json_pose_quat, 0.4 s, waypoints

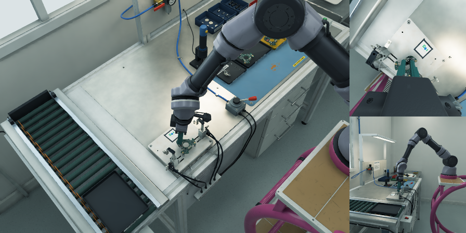R 714 221 898, 8 6 -99, 63 -78 0, 12. Camera 226 644 1923, 46 -38 -81, -69 -73 -5
{"arm": {"position": [0.714, 0.221, 0.898], "rotation": [0.017, -0.942, -0.333, -0.048], "gripper": 0.012}}

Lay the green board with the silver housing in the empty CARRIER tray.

{"arm": {"position": [0.713, 0.220, 0.919], "rotation": [0.014, -0.941, -0.335, -0.046], "gripper": 0.008}}
